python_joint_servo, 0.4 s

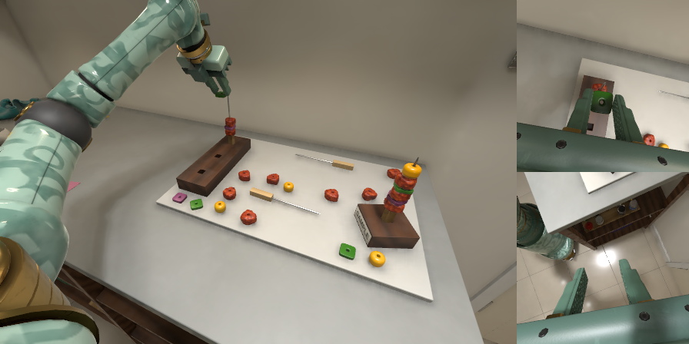R joints 123 53 -81 72 -113 138 -117, 545 -324 248, -4 42 -90, 100 8 0, 44. L joints 100 68 -54 86 105 -111 -117, 606 509 227, 56 14 -81, 26 -97 1, 28. Torso joints 216. Base. Head 38 37. Camera 190 54 404, 63 50 -60, 62 -79 0
right.servo_j([2.143, 0.932, -1.409, 1.257, -1.975, 2.407, -2.041])
right.gripper.move(0.044)
left.servo_j([1.753, 1.180, -0.937, 1.500, 1.830, -1.945, -2.048])
left.gripper.move(0.028)
torso.move(0.216)
base.move(0.000, 0.000, 0.000)
head.move(0.666, 0.639)

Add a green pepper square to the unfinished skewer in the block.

right.servo_j([2.141, 0.930, -1.410, 1.254, -1.976, 2.405, -2.043])
left.servo_j([1.774, 1.149, -0.961, 1.442, 1.808, -1.924, -2.081])
left.gripper.move(0.023)
head.move(0.665, 0.639)
